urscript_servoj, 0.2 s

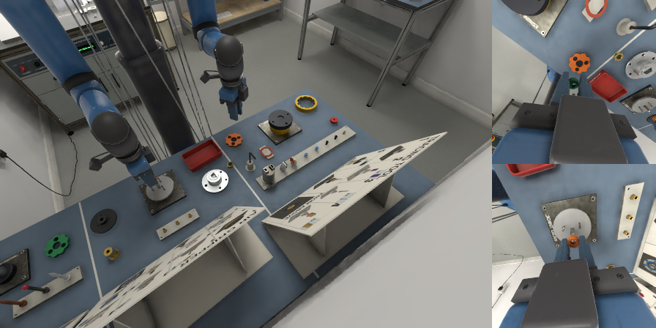R joints -6 -13 118 0 -105 -84, 351 -188 95, 0 0 -100, 100 0 0, 21. L joints -14 -18 129 0 -111 44, 304 159 131, -1 0 -100, 50 -87 0, 21. Torso joints 820. Base. Camera 832 -121 680, -50 28 -82, 56 83 -5
servoj([-0.1002, -0.2260, 2.0572, 0.0010, -1.8277, -1.4674]) # right
rq_move(198) # right
servoj([-0.2481, -0.3194, 2.2467, -0.0003, -1.9329, 0.7681]) # left
rq_move(198) # left
set_torso([0.820])
set_base([0.000, 0.000, 0.0000])

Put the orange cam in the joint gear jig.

servoj([-0.1005, -0.2323, 2.0431, 0.0002, -1.8067, -1.4676]) # right
rq_move(255) # right
rq_move(255) # left
set_base([0.000, 0.000, -0.0001])
